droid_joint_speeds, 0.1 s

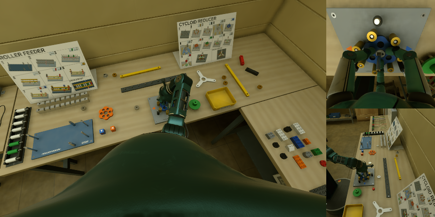R joints 17 27 72 41 -97 96, 532 -67 38, 0 0 -100, -30 -95 0, 30, tips 0 -24 152, 20 11 152, -20 11 152. Torso joints 716. Base. Camera 95 -5 792, 48 -4 -88, -8 -100 0

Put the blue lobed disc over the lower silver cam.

[0.00, 0.00, 0.29, 0.02, -0.22, 0.18, 0.77, 0.000, 0.015, 0.002, -0.014, -0.011, 0.003, 0.004, -0.011, 0.006, 0.000, 0.000, 0.000, 0.00]
